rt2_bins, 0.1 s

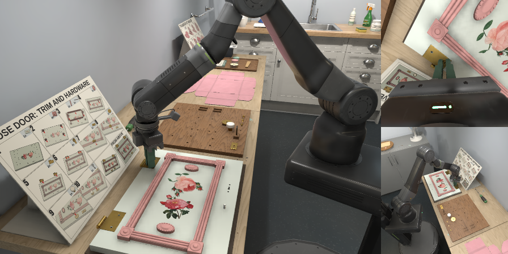R 517 360 20, 0 0 -100, -91 42 0, 7. Base. Camera -24 922 545, 51 -73 -46, -82 -57 0

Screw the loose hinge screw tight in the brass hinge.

0 128 129 128 128 128 125 203 128 128 128
